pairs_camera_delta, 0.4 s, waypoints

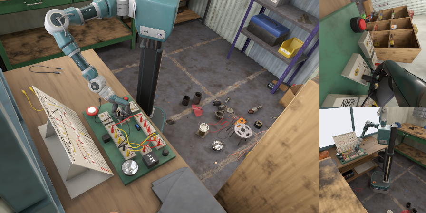R -183 70 1198, 11 99 7, 95 -13 29, 0, tips 17 35 106, 19 54 108, 6 45 63, -10 43 56, -22 42 51. Base. Camera 1791, 14 -66 -74

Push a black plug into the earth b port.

position x=-2 y=+6 z=+6 rotation rx=+0.0 ry=+0.0 rz=+0.1 thumb thumb_x=+3 thumb_y=+16 thumb_z=-8 index index_x=+3 index_y=-17 index_z=-11 middle middle_x=+0 middle_y=+0 middle_z=+1 ring ring_x=+0 ring_y=+0 ring_z=+0 little little_x=+0 little_y=+0 little_z=+0 | base forward=+0 left=+0 turn_left=+0.0
